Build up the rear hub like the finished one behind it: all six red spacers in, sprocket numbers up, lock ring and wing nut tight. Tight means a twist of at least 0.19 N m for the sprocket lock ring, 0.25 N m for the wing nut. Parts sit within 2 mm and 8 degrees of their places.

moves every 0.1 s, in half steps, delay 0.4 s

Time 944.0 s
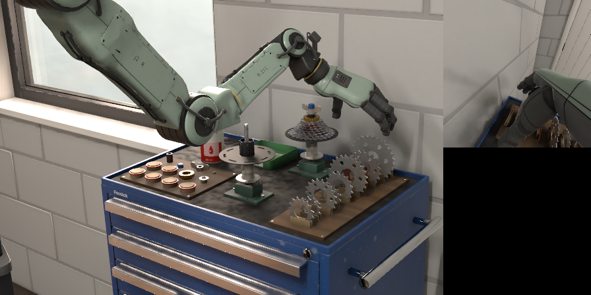C520 R581628658530584545585498447115t519487647i528626649m505626650r484625646e483602581

Rt501508502i500503499m500505499r499505498
Rt501507501i500504498m500505498r500505498
Rm500505498r500505498
Rt500502500i500503499m500505499r500505498
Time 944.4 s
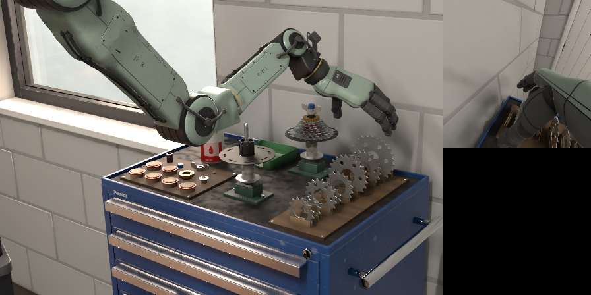C520 R581628658530584545585498447115t521491648i531629647m506634648r482632644e483602581

Rt500502500i500505498m500505498r499505498
Rt500501500m500505498r499505498
Rt500499500m500505498r499505498
Rt500498499i501503498m500505498r500505497
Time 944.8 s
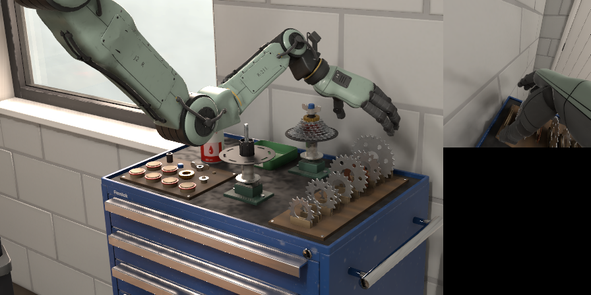C520 R581628658530584545585498447115t522498649i531633645m506640646r482639641e483602581

Rt500497500i501504498m500505499r500507496
R500502500t500496499i501505497m500504499r500507496
R500506500t499496499i500506497m500503499r499507496
R500508500t499494498i500505497m500503499r499506496
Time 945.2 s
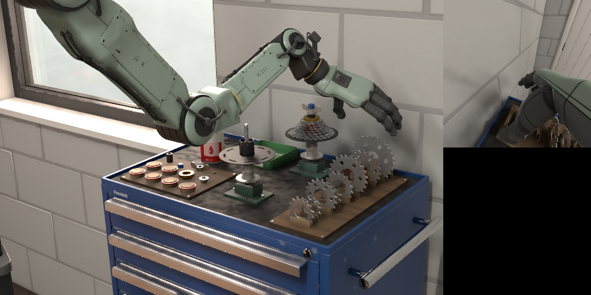C520 R581628658530584545585498447115t522498649i531637644m505646644r481644639e483602581

R500510500t499494499i500505497r499506496
R500514498t499494499i500504498m500502500r500504497
R500516498t500494499i501505497m500502500r500503498
R500516500t501496499m500502499r500502499
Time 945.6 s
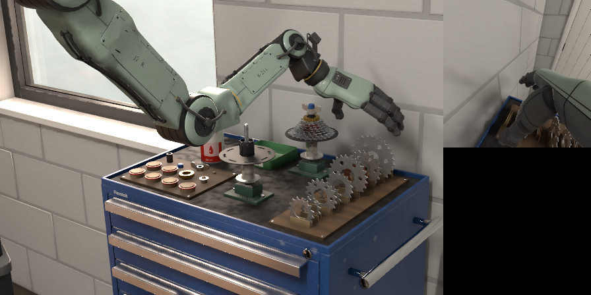C520 R581629658530584545585498447115t521493648i532645640m505652642r480654633e483602581

R500516500t502498499i500503498m500503499
R500514500t502500500i500503498
R500510500t504500500
R500506500t505499500i500503498m500502499
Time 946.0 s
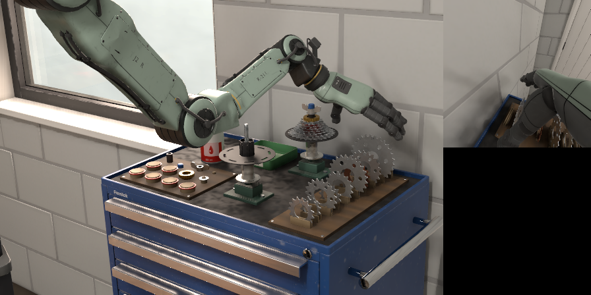C520 R581632658530584545585498447115t521486646i532649637m505655642r480659630e482602580

R500506500
Ri500503498
Ri500503498m500501500
Rm500501500
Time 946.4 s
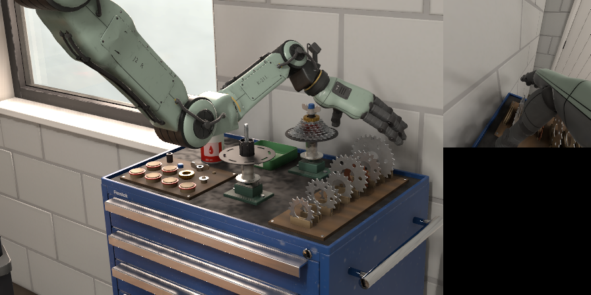C520 R581635658530584545585498447115t525484646i532651636m505657641r480660630e482603580

Ri501502498m500501500
Rt499496499i501502498m500501500
Rt500502501i500502498
Rt498500501i500502498
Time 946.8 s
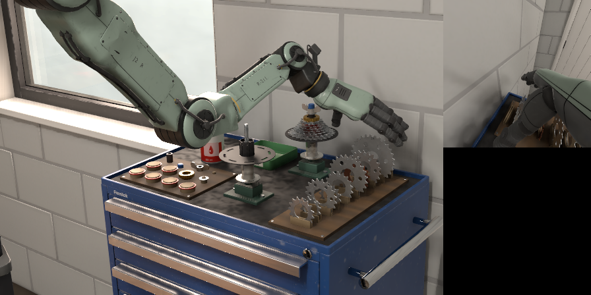C520 R581635658530584545585498447115t527483646i532655633m505659640r480660630e482603580

Rt496502501i500503498
Rt495500500i500503497
Rt495501500i500502498
Rt497502501i500502498
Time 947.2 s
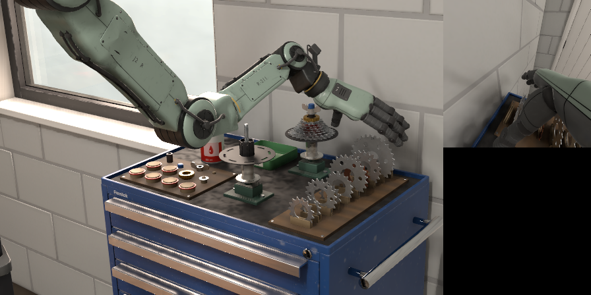C520 R581635658530584545585498447115t527483646i533658631m505661640r480660630e482603580

Ri500503498
hold
Rt501503501i500502498
Rt500502501i501502498
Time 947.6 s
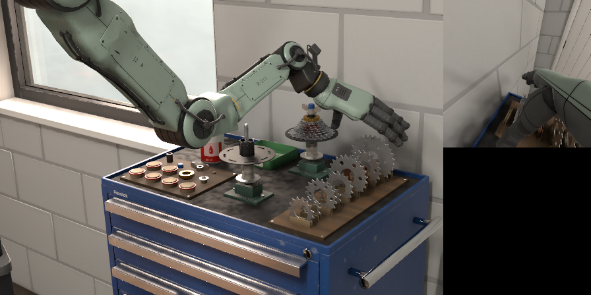C520 R581635658530584545585498447115t521484646i533658631m505661640r480660630e482603580

Rt500501500i501502498
Rt500499500i500502498
Rt500498500i500502498
Ri500502498
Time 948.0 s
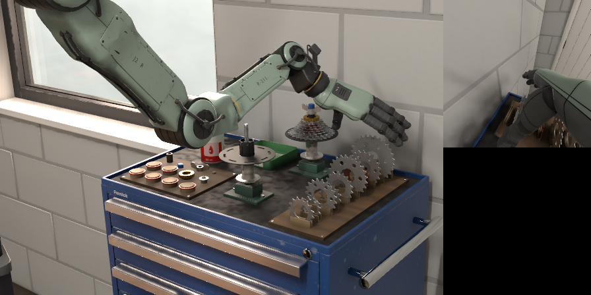C520 R581635658530584545585498447115t521487648i533662627m505661640r480660630e482603580

Rt500500499i500502498
Rt500504501i500502498
Rt502500501i500502498
Rt504497500i500502498
Rt500498500i500502498
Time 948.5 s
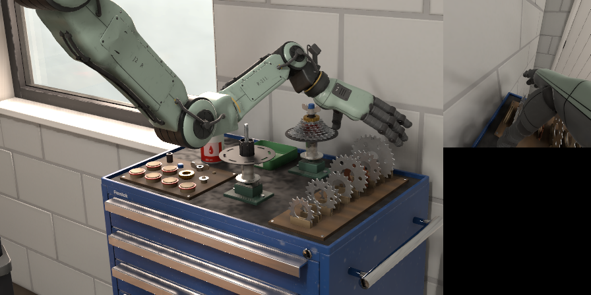C520 R581635658530584545585498447115t521485647i534665624m505661640r480660630e482603580

Rt498498500i500502498
Rt497501500i501502498
Rt499504501i501502498
Rt500503501i500502498
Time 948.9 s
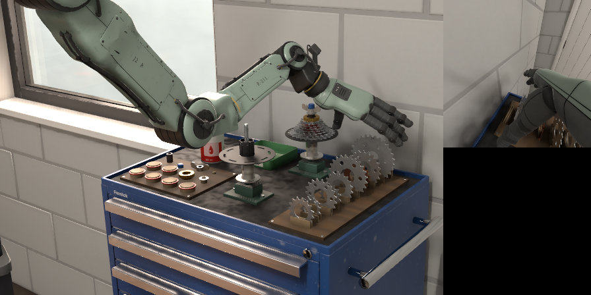C520 R581635658530584545585498447115t523485647i534667622m505661640r480660630e482603580

Rt500499500i500502498
Ri500502497
Rt500499500
Rt500499500
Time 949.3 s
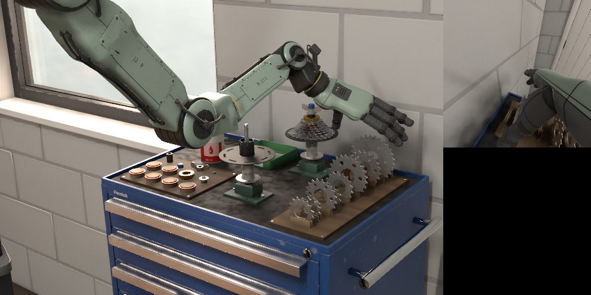C520 R581635658530584545585498447115t521486647i534669619m505661640r480660630e482603580

Rt500501500i500502497
Rt500502500i500502497
Rt500499500
Ri500502498
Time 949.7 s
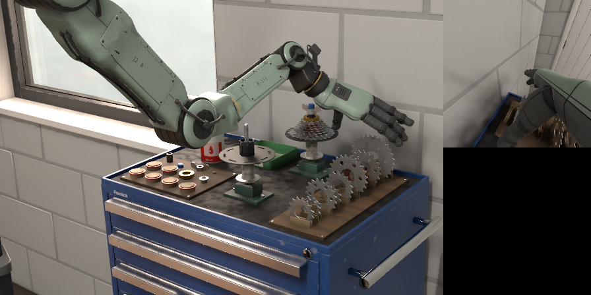C520 R581635658530584545585498447115t521486647i534669619m505661640r480660630e482603580

hold
Rt500498500
Rt499500500i500502498
Rt500503501i500502498
